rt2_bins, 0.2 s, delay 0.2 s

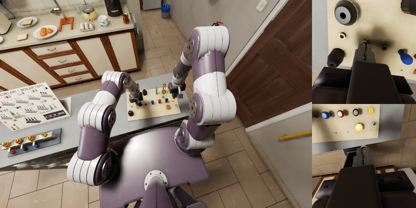R 369 -251 1048, 0 0 -100, -1 -100 0, 7. L 472 4 876, 0 0 -100, -1 -100 0, 7. Base. Camera 5 -19 1714, 45 -12 -89, -27 -96 0

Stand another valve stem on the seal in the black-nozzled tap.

0 128 128 128 128 128 128 239 128 129 157 126 129 128 241 128 128 128
